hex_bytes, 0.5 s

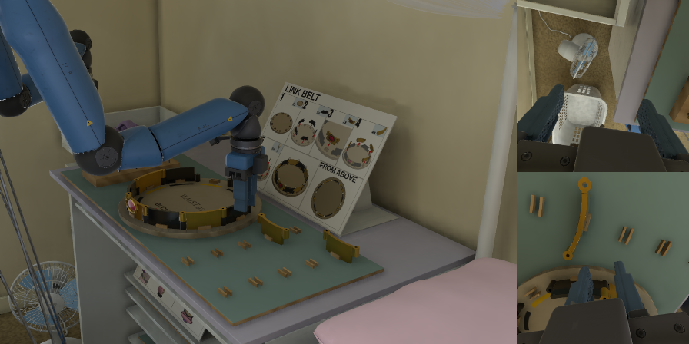R -18 555 1316, 0 100 0, -44 -1 -90, 30. L -507 525 1856, 0 100 0, 57 0 -82, 94. Base. Camera 648, 1 34 94, 100 -2 0

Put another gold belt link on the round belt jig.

A2B7378758057E9C79AEB800800800800800800000800800800
